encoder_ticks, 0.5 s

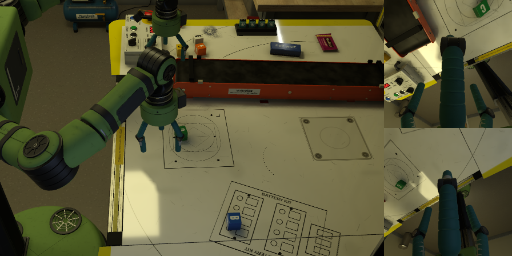R joints 110 47 -89 91 -77 103 -130, 496 -235 275, 4 1 -100, -5 -100 -1, 80. L joints 99 36 -85 85 -83 101 -130, 524 178 219, 0 0 -100, 0 -100 0, 102. Torso joints 788. Camera 473 -975 1084, 9 69 -72, 100 -8 5
3297,2578,1038,3088,1172,3223,565,80,3179,2461,1082,3017,1100,3196,566,102,788

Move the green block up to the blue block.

3249,2446,1036,3095,1134,3131,746,80,3181,2610,1094,3070,1096,3225,472,102,788
